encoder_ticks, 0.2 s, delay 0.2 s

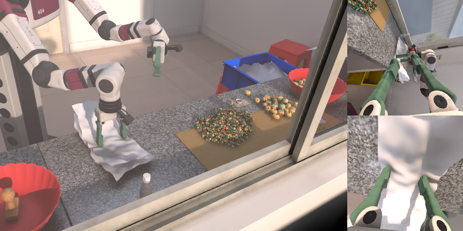R joints 36 22 72 22 -107 47, 507 -345 767, 0 1 -100, -68 -73 -1, 68. L joints 41 -2 73 70 -71 29, 575 -59 900, 22 -95 -21, 5 -20 98, 30. Torso joints 690. Camera 845 -1125 1433, -15 82 -56, 97 23 8
2453,2294,2870,2300,827,2587,68,2518,2026,2883,2849,1241,2380,30,690

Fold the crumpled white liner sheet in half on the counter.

2461,2292,2848,2296,835,2746,68,2521,2026,2878,2849,1242,2378,30,690
